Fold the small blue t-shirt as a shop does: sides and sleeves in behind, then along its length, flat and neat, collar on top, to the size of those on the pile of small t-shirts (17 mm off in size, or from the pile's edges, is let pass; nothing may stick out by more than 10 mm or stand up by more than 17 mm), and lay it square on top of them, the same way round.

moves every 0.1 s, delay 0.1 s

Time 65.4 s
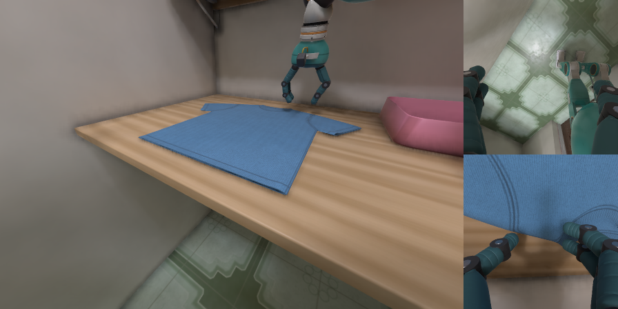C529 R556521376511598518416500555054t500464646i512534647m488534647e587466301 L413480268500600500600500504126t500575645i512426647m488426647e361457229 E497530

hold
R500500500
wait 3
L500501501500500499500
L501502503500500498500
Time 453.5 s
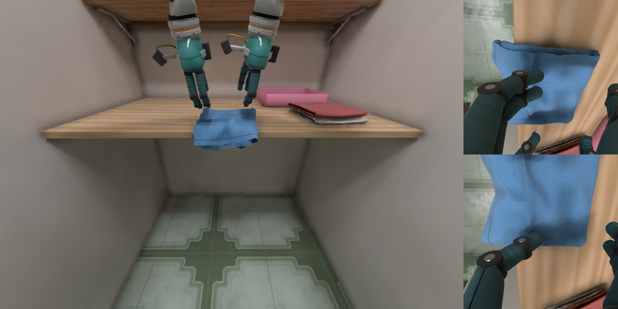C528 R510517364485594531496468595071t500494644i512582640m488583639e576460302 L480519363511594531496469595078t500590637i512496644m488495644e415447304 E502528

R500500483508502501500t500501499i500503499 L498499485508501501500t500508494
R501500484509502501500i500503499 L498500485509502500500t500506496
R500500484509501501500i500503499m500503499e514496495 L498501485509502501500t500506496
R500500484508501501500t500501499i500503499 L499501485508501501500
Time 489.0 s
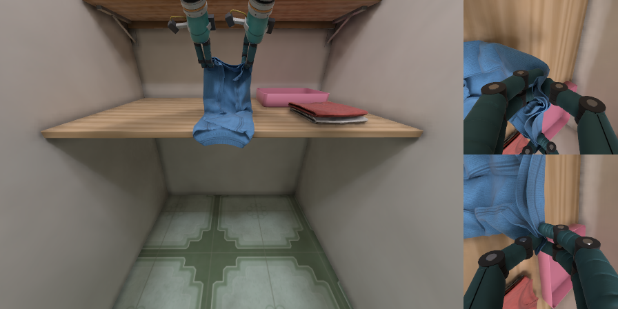C528 R513494405490572569503431572000t500493646i512505647m488504647e561453304 L480494406508572568503431572000t500507645i512495647m488493646e431443306 E502528

R501516496502501500500 L499517497501500500500
R501516495 L499516496501501500500
R501514494501500500500 L499514496501501500500
R500513493 L499513495
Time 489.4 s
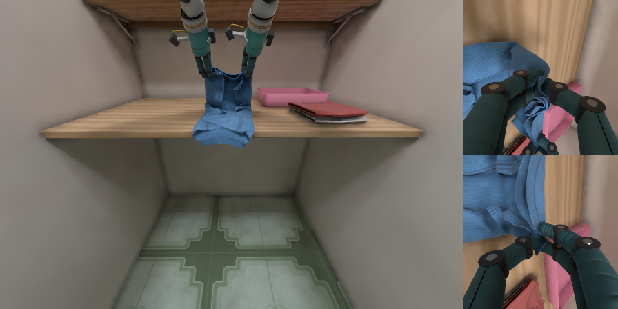C528 R513501403490570570504430571000t500493646i512505647m488504647e564457304 L480501404509571569504430571000t500507645i512495647m488493646e429446307 E502528

R500512491e508500499 L499511492501500500500
R499510489 L500510490
R500508487501500500500 L500509488
R500510486 L499510485
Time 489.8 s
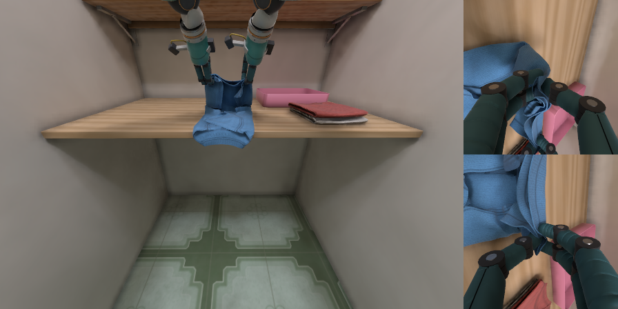C528 R513506399490570571504429570000t500493646i512505647m488504647e568458303 L480506401509570570504429570000t500507645i512495647m488493646e426446306 E502528

R499508486 L499508483501500500500
R498507485 L500507481
R498506483 L499506482
R499505481 L499506483
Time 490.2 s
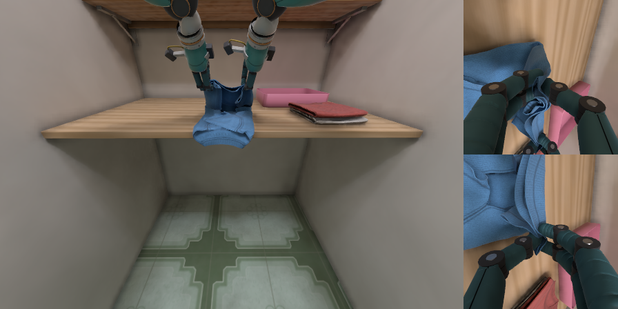C528 R512509392490569571504429570000t500493646i512505647m488504647e573458302 L479509393509570571504428570000t500507645i512495647m488493646e421446305 E502528

R499505482501500500500 L498505484
R499506485 L499505485e493496497
R499506485e506498498 L499505485e493496498
R500506485 L499505485501500500500e493497497
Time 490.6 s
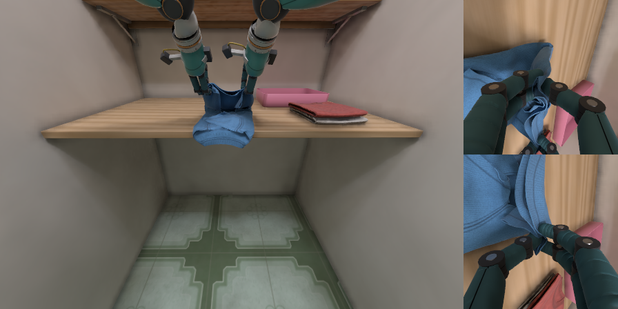C528 R511512385490569572504428569000t500493646i512505647m488504647e577459301 L479512386509570571504428570000t500507645i512495647m488493646e417445304 E502528

R500504486 L499505486e493498497
R499506486500500500500 L499505486e493502498
R499504486 L499503487e493502498
R500505486 L499504487e495499498
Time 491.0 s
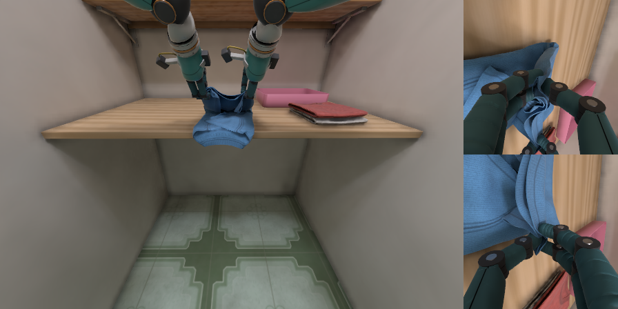C528 R511514378490568572504428569000t500493646i512505647m488504647e581459300 L478514379509569572504428569000t500507645i512495647m488493646e413445303 E502528

R500503487 L500503487
R500502488 L499503488
R499502489501500500500 L499504488500500500500
R498502489 L500503489
